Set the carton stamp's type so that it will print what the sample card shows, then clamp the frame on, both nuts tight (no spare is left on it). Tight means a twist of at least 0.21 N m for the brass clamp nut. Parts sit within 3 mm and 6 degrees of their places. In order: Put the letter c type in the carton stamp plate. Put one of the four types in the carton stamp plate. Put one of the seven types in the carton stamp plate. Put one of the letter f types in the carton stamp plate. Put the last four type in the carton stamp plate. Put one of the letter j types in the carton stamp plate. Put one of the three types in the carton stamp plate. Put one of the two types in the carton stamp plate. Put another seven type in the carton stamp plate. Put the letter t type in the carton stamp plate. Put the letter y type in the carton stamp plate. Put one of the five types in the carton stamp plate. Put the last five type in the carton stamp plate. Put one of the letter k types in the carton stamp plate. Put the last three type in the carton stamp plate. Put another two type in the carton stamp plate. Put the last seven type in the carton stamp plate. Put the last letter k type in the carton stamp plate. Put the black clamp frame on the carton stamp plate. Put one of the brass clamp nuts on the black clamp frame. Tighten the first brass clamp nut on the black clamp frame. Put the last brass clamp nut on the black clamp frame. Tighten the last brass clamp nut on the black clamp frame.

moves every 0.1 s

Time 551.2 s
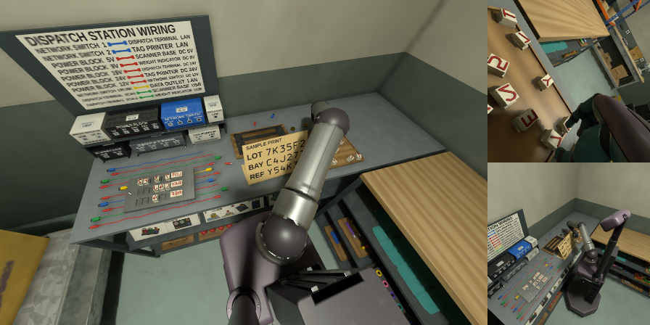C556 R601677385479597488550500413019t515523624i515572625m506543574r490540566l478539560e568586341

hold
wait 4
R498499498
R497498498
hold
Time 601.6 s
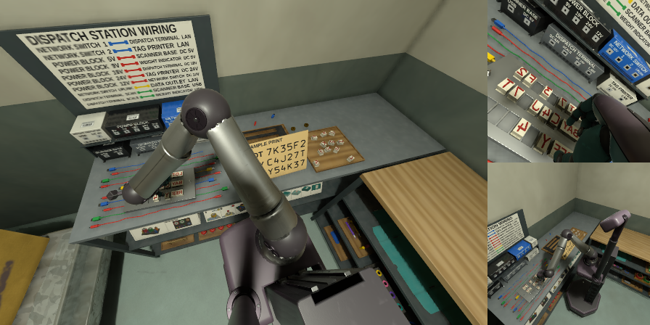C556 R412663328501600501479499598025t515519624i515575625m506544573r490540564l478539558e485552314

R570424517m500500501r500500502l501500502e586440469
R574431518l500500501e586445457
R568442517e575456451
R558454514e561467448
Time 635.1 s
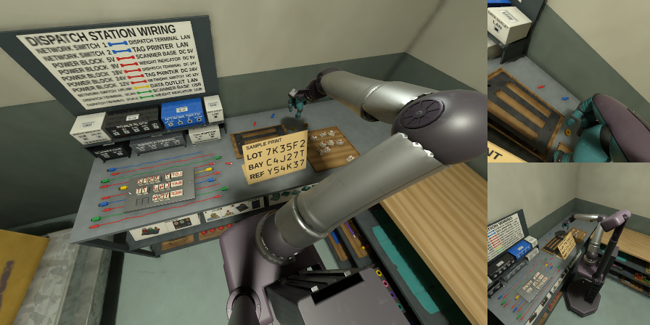C556 R558619397503600501473500596025t515519624i515574625m506543574r490540566l479539560e567539288

R586536541500550498500
R585553541500550498500
R585564542500550498500e486532577
R586570542500549497500e488546584
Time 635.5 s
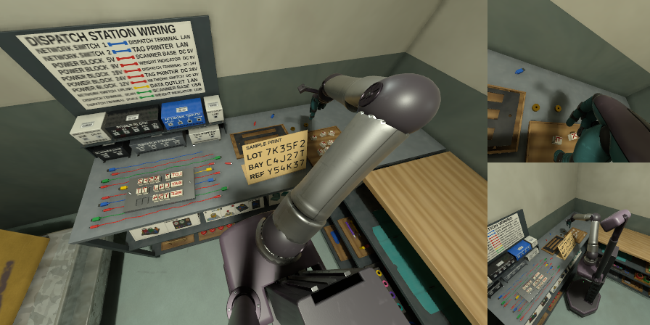C556 R588633410502600498531502595025t515519624i515574625m506543574r490540566l479539560e563543306

R587573543500549497500e491562587
R585574542500548496500e495578586
R579573540500546496500e499593580
R566574533500539497500
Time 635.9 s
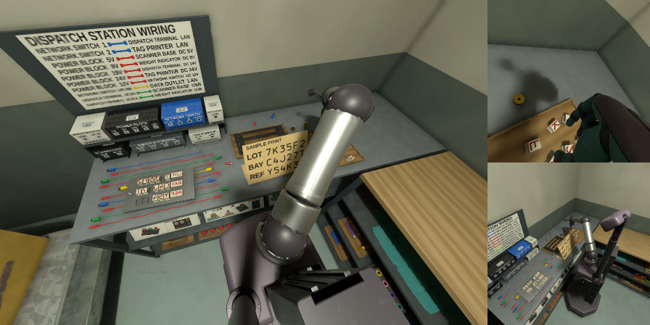C556 R615655422501600495574502567025t515519624i515574625m506543574r490540566l479539560e563564331

R551573526500530497500
R531564517500519498500
R515550509500511498500
R504531504
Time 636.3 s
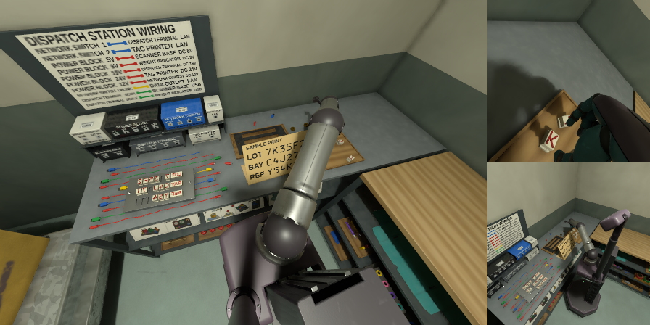C556 R629675428502600495589501545025t515519624i515574625m506543574r490540566l479539560e565590343

hold
hold
hold
hold
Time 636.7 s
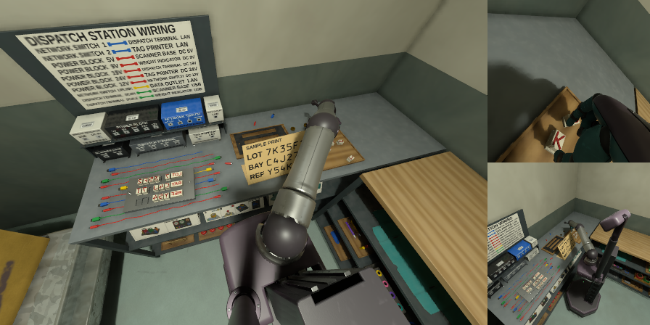C556 R629679429502600495590500544025t515519624i515574625m506543574r490540566l479539560e565593345

R499500499
R499501499
R499506499
R499512498
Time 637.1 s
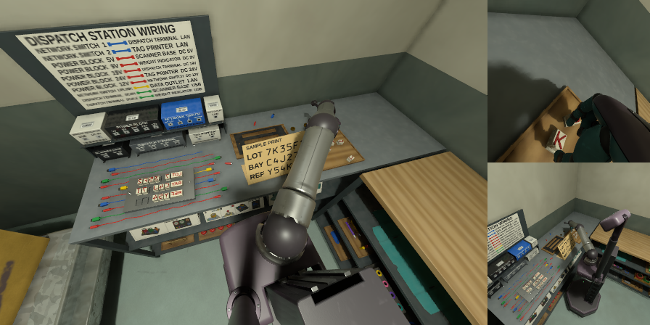C556 R629680429502600495590500544025t515519624i515574625m506543574r490540566l479539560e565594345

R499515498
R499514498
R499509499
hold
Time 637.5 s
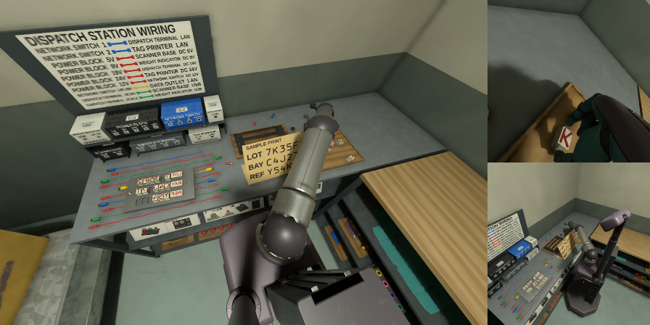C556 R629684429502600495590500544025t515519624i515574625m506543574r490540566l479539560e565597346

hold
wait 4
R498499498
hold
hold
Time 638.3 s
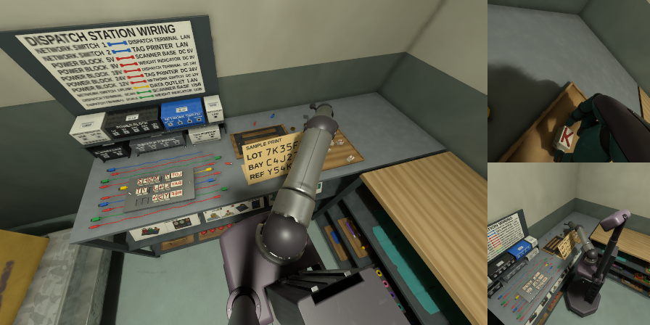C556 R629685429502600495590500544025t515519624i515574625m506543574r490540566l479539560e565597346

hold
hold
R499499498t500505500i500496500
hold
Rt500505500i500496500
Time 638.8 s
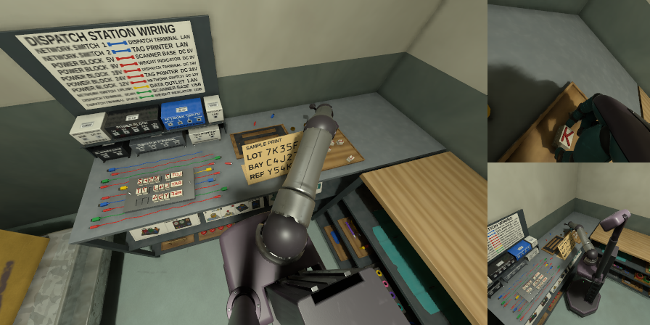C556 R629685429502600495590500544020t515523624i515572625m506543574r490540566l479539560e565597346

R499500498t500504500i500496500
Rt500504500i500496500
Rt500504500i500496500
Rt500504500i500495500
R499497499t500502499i500497499
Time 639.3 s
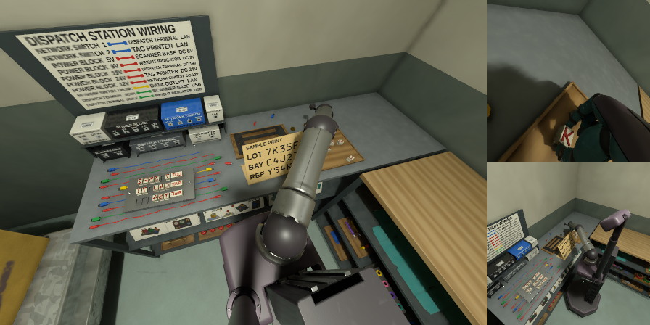C556 R629685429502600495590500544013t515527625i515567626m506543574r490540566l479539560e565596346

R499483498t501508498i501491498m500500498r500501498l500500498
R498465498500499500500t501515496i502486496m500500497r500500497l501500497
R495444497500497500500t501517495i502484495m500500497r500500497
R489430495500493499500t501518495i502484495m500500497r500500497l501501497
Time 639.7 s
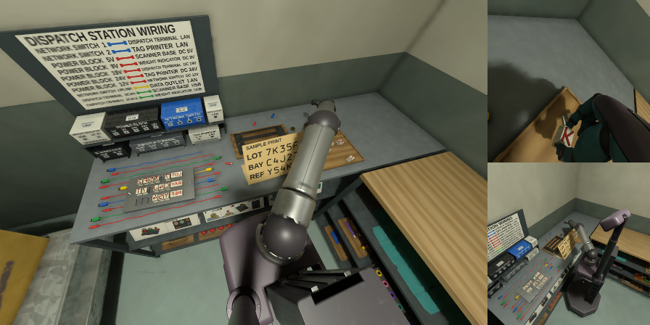C556 R628675428503600495589500545011t515528624i515566625m507544571r490540563l479539557e564591344

R474421487500485499500m500500497r500500497
R458419479500477499500m500500497r500500497l500500498e487413459
R448428474500473499500t502517495m500500497r500500497l500500498
R446440472499472499500
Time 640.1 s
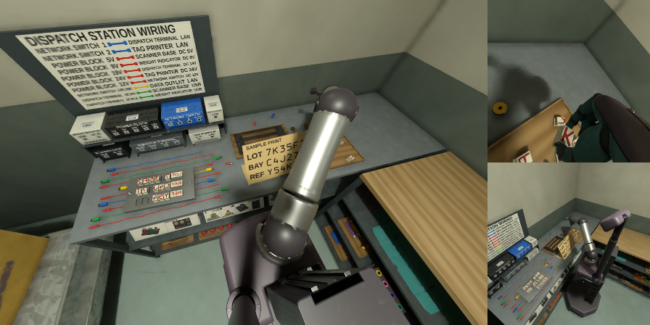C556 R617652423505600496577499563011t515529624i515566625m507544567r490540559l479540554e560567335

R448451473499473499500m500500497r500501497l500501498
R450457475499474499500
R451458476500474499500m500500497l500501498
R451459476500474499500m500501498r499501499
